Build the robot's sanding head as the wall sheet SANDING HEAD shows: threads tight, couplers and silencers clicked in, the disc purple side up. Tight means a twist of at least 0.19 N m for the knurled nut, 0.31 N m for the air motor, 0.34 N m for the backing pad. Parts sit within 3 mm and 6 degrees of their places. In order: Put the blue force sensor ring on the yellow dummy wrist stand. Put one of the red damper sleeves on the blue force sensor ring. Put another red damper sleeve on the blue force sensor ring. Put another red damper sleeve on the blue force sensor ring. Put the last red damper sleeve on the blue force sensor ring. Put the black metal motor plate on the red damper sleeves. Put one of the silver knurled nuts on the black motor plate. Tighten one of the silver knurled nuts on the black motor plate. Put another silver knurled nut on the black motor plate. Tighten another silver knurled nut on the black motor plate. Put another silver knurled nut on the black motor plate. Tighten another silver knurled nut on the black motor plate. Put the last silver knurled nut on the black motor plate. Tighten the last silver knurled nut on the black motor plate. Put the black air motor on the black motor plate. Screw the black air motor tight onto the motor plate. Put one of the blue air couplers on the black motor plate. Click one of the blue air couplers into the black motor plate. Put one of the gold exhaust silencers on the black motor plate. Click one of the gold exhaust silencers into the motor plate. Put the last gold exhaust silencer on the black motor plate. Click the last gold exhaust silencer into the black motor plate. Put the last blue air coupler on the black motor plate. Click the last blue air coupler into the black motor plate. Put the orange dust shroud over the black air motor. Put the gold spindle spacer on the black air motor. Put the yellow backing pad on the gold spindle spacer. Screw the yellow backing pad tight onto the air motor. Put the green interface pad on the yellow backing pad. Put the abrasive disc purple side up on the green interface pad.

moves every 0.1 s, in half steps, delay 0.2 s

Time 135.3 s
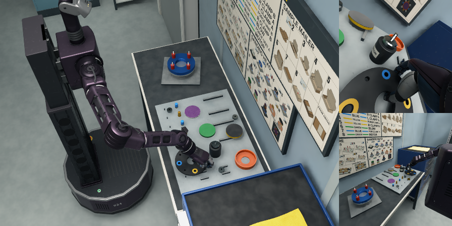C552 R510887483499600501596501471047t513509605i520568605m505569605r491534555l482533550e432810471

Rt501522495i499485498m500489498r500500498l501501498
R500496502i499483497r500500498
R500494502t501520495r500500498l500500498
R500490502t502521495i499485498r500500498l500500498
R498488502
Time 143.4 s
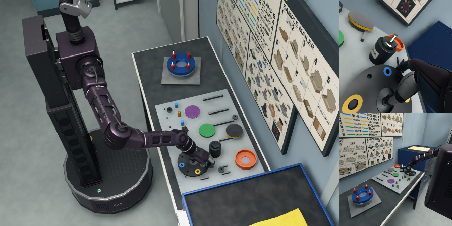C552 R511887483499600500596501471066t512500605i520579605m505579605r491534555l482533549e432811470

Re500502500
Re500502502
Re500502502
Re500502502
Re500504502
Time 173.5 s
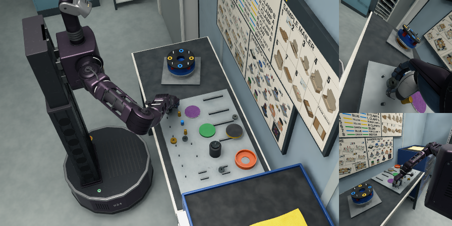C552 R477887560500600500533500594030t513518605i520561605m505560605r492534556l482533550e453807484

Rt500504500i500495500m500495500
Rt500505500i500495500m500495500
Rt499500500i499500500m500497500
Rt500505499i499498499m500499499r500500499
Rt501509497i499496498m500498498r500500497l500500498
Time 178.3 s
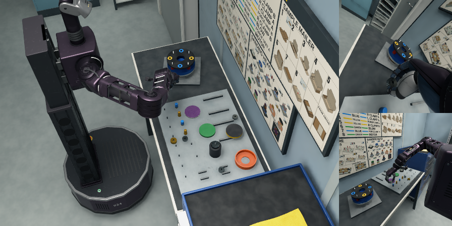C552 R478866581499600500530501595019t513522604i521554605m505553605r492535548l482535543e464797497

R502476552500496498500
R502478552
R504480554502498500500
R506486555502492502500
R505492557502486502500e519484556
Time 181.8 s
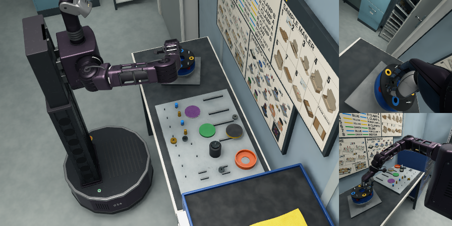C552 R482863621497600501509499600019t513522604i521554605m505553605r492535548l482535543e478795536

R498504502
hold
R498502502
hold
hold
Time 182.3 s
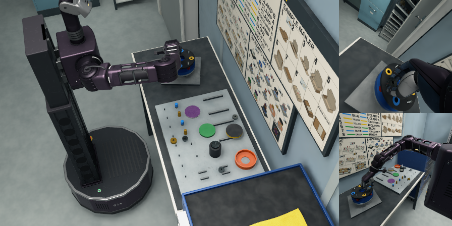C552 R482864621497600501509499600019t513522604i521554605m505553605r492535548l482535543e478795536

hold
hold
R498500502
hold
R498502502
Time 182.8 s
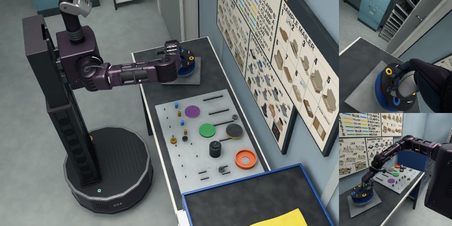C552 R482865621497600501509499600019t513522604i521554605m505553605r492535548l482535543e478796536

R498504502t499508499i499495499
hold
R498502502
hold
hold
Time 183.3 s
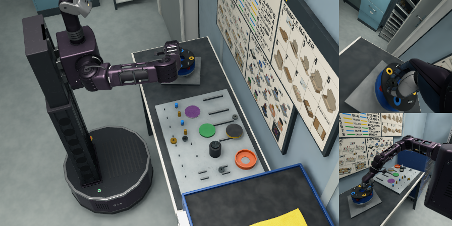C552 R482865621497600501509499600019t512522605i520554605m505553605r492535548l482535543e478796536

hold
hold
R498500502t502509498
R498502502
hold
R498502502
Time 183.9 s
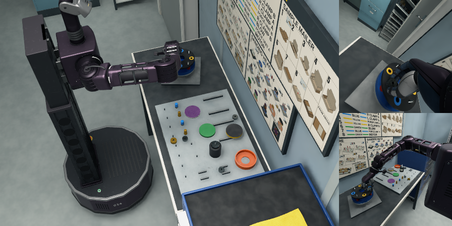C552 R482866621497600501509499600019t513522605i520554605m505553605r492535548l482535543e478796536

R498502502
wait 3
R500502502
R500504502
R498504502
R498506502
hold
R498506502
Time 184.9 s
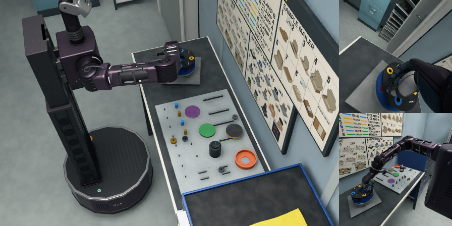C552 R482866621497600501509499600019t513522605i520554605m505553605r492535548l482535543e478797536

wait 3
R500504502498506498500t501513496i498494498m500496499
R500500502498516498500t501515496i498493498
R500500502498526498500r499501499
R500502502498534500500
R500502502498538500500l500500499
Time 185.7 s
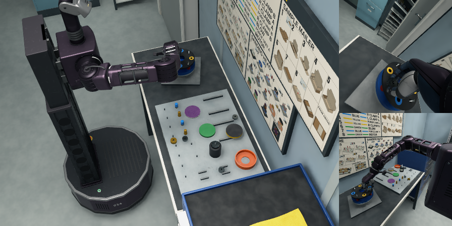C552 R482866621498600501516499599018t513522605i520554605m505552605r492535548l482535543e478795537

R500502500498540498500
R500502500498540498500
R500502500500540498500
R500502500500538498500
R500500500500538500500e501508516
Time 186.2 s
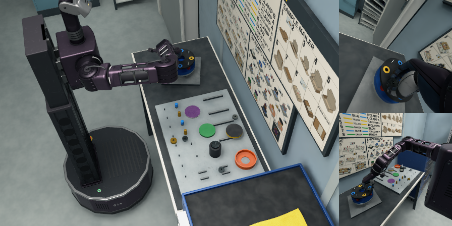C552 R482866621499600500547500588018t512522605i520554605m505552605r491536547l482535543e478799537

R502502500498538500500
R502502500498540500500
R500502500500540500500
R500502500500538500500
R500502500500538500500e497492532
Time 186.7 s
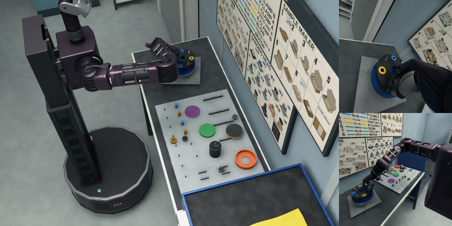C552 R482866621499600500574500567018t513522605i520554605m505552605r491536547l482535543e479801542

R500502500498538500500e497478538
R500502500498538500500e495472542
R500502500498538500500e492472544
R500502498498538500500e490474543
R500502498498540500500e488474543
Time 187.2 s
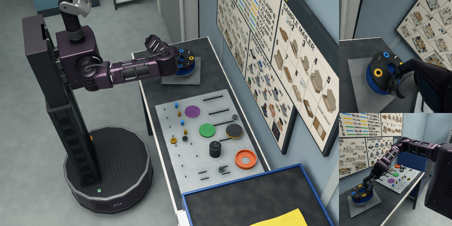C552 R482866620499600501592501540018t512522605i520554605m505552605r491536547l482535543e478797551

R500502500500538500500e486474545
R500502498500538500500e484474545
R500502498498538500500e484476545
R500502498498538500500e482478543
R500502498500538500500e482478543
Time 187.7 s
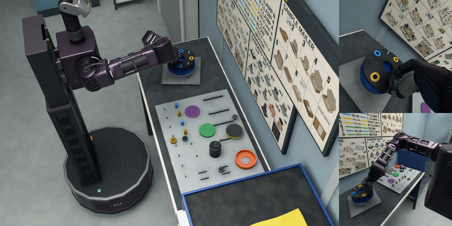C552 R481866620499600501599501510018t512522605i520554605m505552605r491536547l482535543e475791560

R500502498500540500500t504515496e481482541
R500502500498538500500e483490537
R500502500498538500500e483492535
R502502500500538500500e481490535
R502502498500538500500e479488534
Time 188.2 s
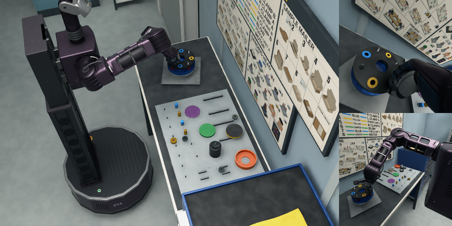C552 R481866620500600500596500473018t512522605i520553605m505552605r491536547l482535543e470786571

R500502498500540500500e479490534
R500502498500538500500e479492532
R502502500498538500500e479494532
R502502498498536500500e481496531
R502502498500532500500e484496523
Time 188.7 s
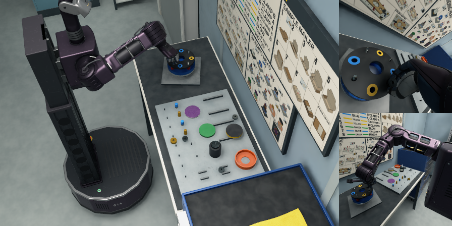C552 R481867620500600501584500446018t512522605i519553605m505551605r491536547l482535543e466784578

R502502498500524500500e489498515
Re493500509
R502502498500504500500
hold
hold
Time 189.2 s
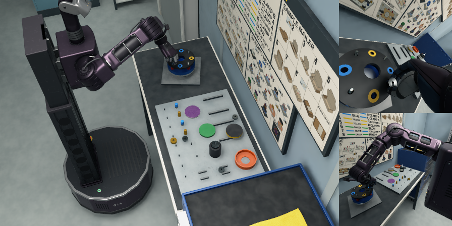C552 R481867620500600500569500427018t512522605i519553605m505551605r491536547l482535543e462783583

Rt504512497i500495498m500498499
Rt501504500i500498500m500499500
Rt500499500i500501500m500501500
Rt500497500i499504500m500504500
R500502500t500496499i500506500m500506500
Rt501494499i500509500m500510500r500498502l500499503
Rt502494499m500508500r501497503
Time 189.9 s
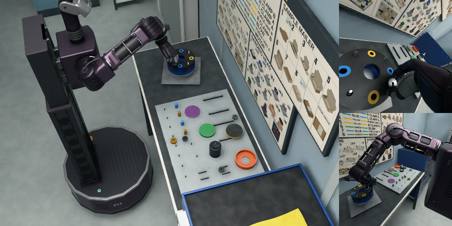C552 R481867619500600501568500427024t511518605i519555605m505554605r491536547l482535543e462783583

Rt501499500r500500504l501499505
R498500500500498500500r500500503
R498500500500484502500m500501500r500500502l500500502e509502489
R500498500500466502500r500500502l500500501e518504475
R500498500500444500500t500501500r500500502l500500501e528508458
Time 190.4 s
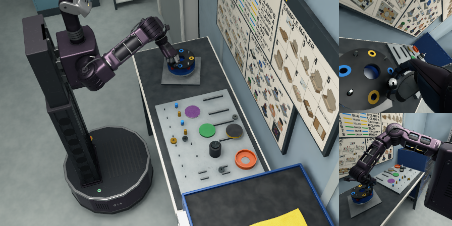C552 R481867620500600501571501430036t513514604i520563605m505563605r492534552l482534548e463783582

R500498502500428500500l500500501e537514445
R498498502500422500500r500500502l500500501e537516437
R500500502500420498500e525496446
R498500502502418500500l501499501e516488447
R498498504500418500500e519494439
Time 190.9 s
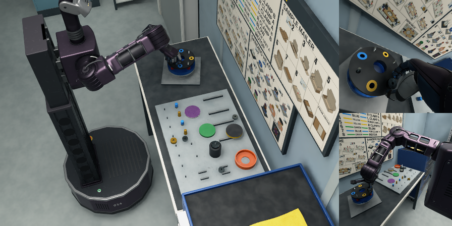C552 R482867620500600500599500483036t513515604i519563605m505563605r492534555l482534549e470785570

R498498502500420500500e531524420
R498500502502420500500e536550407
R500500502502420500500e528546410
R500500502500420500500
R498500502500420500500
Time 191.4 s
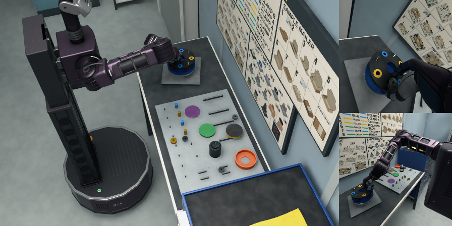C552 R482867621500600500589500546036t513515604i519563605m505563605r492534555l482533550e475788555

R498498504500420500500
R498500502500418502500
R498500502500422502500e490460505
R500498504502436502500e489466515
R502496504502454500500e495488508
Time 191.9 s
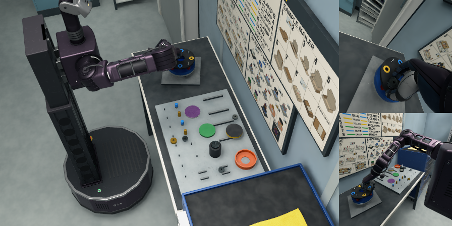C552 R481867621500600499530501595036t513515604i519563605m505563605r492534555l482533550e476785544

R502496504502474500500e502502498
Re502506496
hold
hold
hold
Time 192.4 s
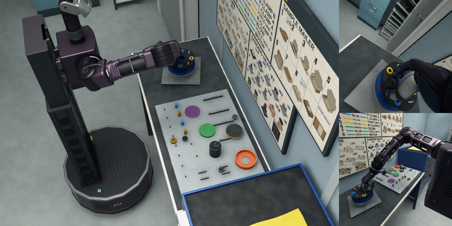C552 R482867622499600500509500600036t513515604i519563605m505563605r492534555l482533550e475784545

Rt500505500i500496500m500496500
hold
Rt500505500i500496500m500496500
Rt500504500i500496500m500496500
Rt500499500i500496500m500496500
Ri500496500m500496501
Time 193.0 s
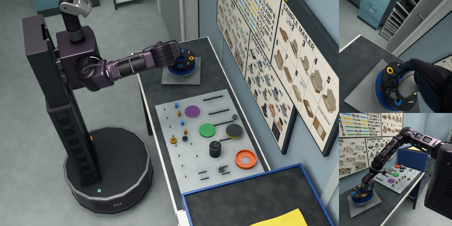C552 R482866622499600500509500600027t513519604i519559605m505559605r492534555l482533550e475784545

Ri500495500m500496501
Ri500495500m500495500
Ri500497500m500494500
Ri500501500m500494500
R496500498498508498500t500505499i500497499m500498499e498494502
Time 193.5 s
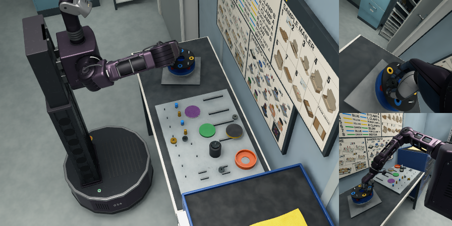C552 R482866622499600500509500600022t513518604i520553606m505552606r492534555l482533550e475784545

R494500496498522500500t501513498i499493498m499495497r500500499l500500498e502502494
R492500495498542500500t502520495i499489497m499491495r500500498e510528477
R494500498500564500500t503520494i498488496m499489494e514552473
R498498498502580498500t504518495m500488494r500500498l501500498e511554487
R498498498502588498500t504517495i498488496r500500498
